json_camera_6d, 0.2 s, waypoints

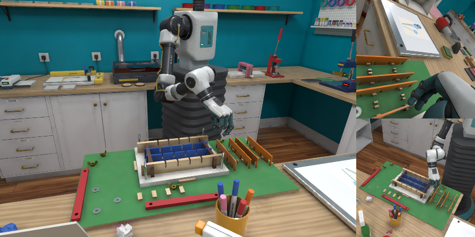R 168 49 899, 1 93 36, 85 18 -50, 19, tips 15 30 124, 24 63 125, 6 64 126, -10 40 66, -21 39 59. Base. Camera 522, 2 -92 -39
{"arm": {"position": [0.168, 0.049, 0.899], "rotation": [0.530, -0.308, 0.790, 0.848, 0.183, -0.498], "gripper": 0.019, "thumb": [0.015, 0.030, 0.124], "index": [0.024, 0.063, 0.125], "middle": [0.006, 0.064, 0.126], "ring": [-0.010, 0.040, 0.066], "little": [-0.021, 0.039, 0.059]}, "base": [0.000, 0.000, 0.000]}

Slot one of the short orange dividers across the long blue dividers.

{"arm": {"position": [0.202, 0.047, 0.903], "rotation": [0.381, -0.345, 0.858, 0.925, 0.138, -0.355], "gripper": 0.019, "thumb": [0.015, 0.030, 0.124], "index": [0.024, 0.063, 0.125], "middle": [0.006, 0.064, 0.126], "ring": [-0.010, 0.040, 0.065], "little": [-0.021, 0.039, 0.059]}, "base": [0.000, 0.000, 0.000]}
